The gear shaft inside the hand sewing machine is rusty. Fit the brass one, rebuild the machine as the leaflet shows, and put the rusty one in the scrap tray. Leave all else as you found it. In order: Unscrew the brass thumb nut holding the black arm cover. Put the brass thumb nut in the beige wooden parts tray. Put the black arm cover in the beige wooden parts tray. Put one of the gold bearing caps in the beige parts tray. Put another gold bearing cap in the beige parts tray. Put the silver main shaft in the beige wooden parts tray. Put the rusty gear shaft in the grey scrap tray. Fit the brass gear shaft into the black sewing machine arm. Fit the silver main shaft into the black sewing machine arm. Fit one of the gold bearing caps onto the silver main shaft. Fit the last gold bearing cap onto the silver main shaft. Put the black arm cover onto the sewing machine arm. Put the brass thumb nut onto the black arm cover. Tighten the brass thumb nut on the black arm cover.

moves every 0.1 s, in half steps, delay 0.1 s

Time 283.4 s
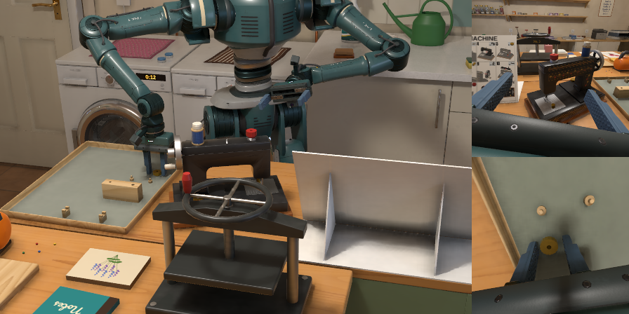C524 R433716703498600498404498529037e388618746 L523662698463507407410523538110e618645760

hold
R500500500500500500494
hold
R500500498
hold
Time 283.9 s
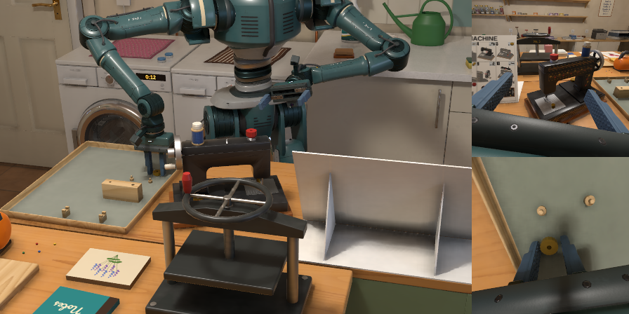C524 R433716703498600498404498529031e388618746 L523662698463507407410523538110e618645760

hold
hold
R500500500500500500469
hold
hold
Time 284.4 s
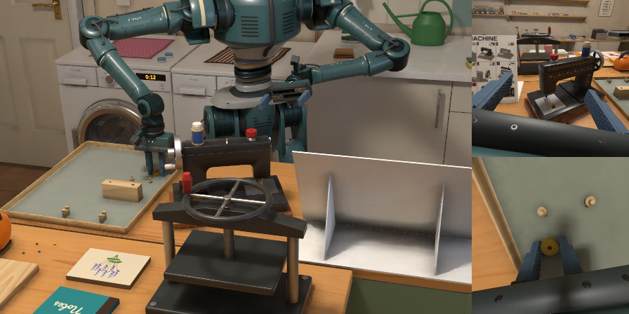C524 R433716703498600498404498529025e388618746 L523662698463507407410523538110e618645760

hold
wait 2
R500488502
R498476502
R498462500
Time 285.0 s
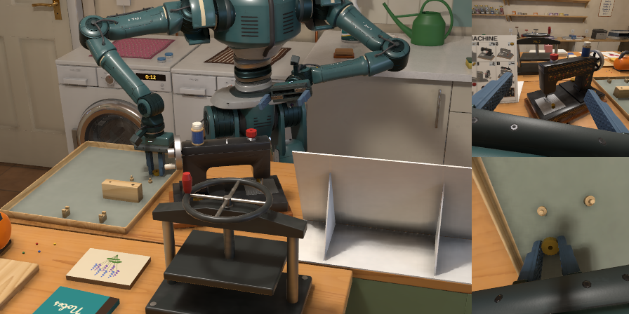C524 R433715703498600498404498529024e388618747 L523662698463507407410523538110e618645760

R503450496
R519438490500492500500
R538430485500482500500
R549426480500476502500
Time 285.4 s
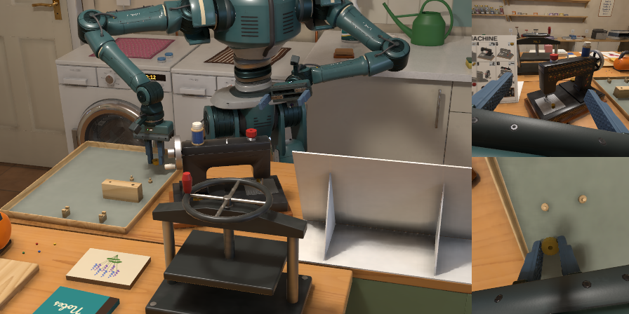C524 R434705703498600498404499527024e387614749 L523662698463507407410523538110e618645760

R554426477500474500500
R554428477500474500500
R551428481500474500500
R549430482502474500500
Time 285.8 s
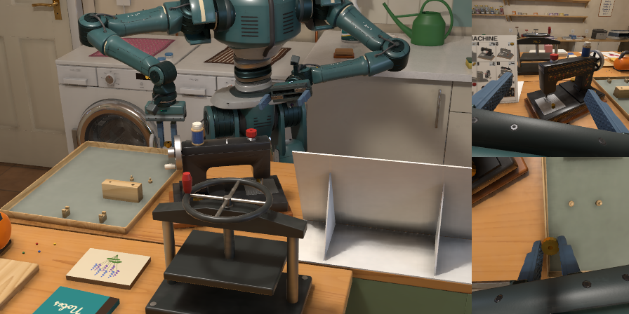C524 R445689698498600497400498509024e389617745 L523662698463507407410523538110e618645760

R551432479502474500500
R555444467500476500500
R560454458500476500500
R562462456500476500500
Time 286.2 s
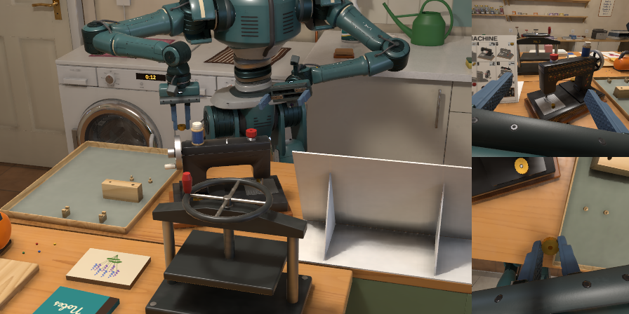C524 R457674693498600497401498490024e394621736 L523662698463507407410523538110e618645760

R563462454500476500500e551494434
R561462452498476500500
R559458449498476500500
R561460448500476500500
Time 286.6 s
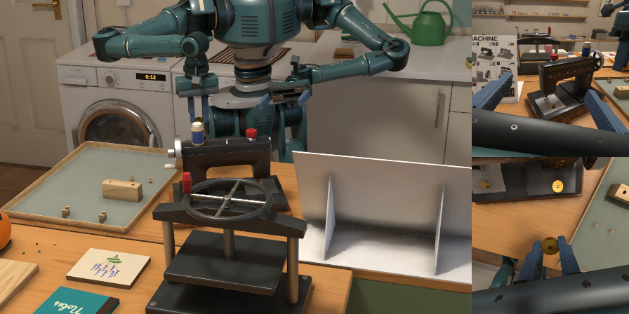C524 R470666683499600497404498472024e405622721 L523662698463507407410523538110e618645760

R562458444500476500500
R554468445500478500500
R542478445498484500500
R526490441498488500500
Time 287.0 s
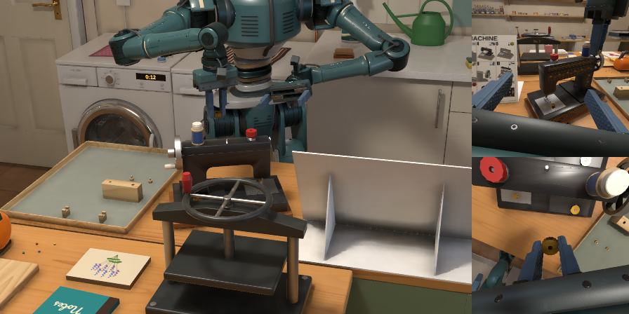C524 R481658673499600498410498457024e420621710 L523662698463507407410523538110e618645760

R515496435498492500500
R513500431500492500500
R513502433498492500500
R509508445498494500500
